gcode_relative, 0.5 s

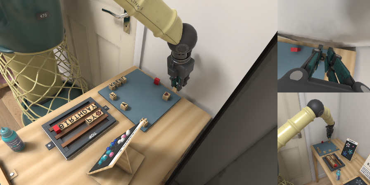R 859 154 89, 7 34 -94, 98 -20 0, 17. Camera 1003 -378 536, -37 60 -71, 79 61 10

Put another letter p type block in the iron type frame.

G91 G1 X-40.0 Y-93.9 Z8.5 A2.7 B-0.4 C23.6 S9.1
